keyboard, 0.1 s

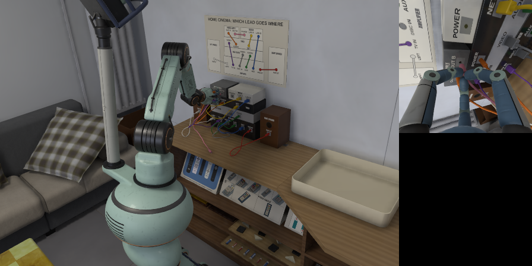R 48 686 1797, 55 31 77, -48 88 -1, 4, tips 0 -13 143, 7 3 136, -9 2 136. Base. Camera 923, -3 45 89, 100 7 0

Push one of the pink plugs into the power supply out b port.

> d1 w1 x3
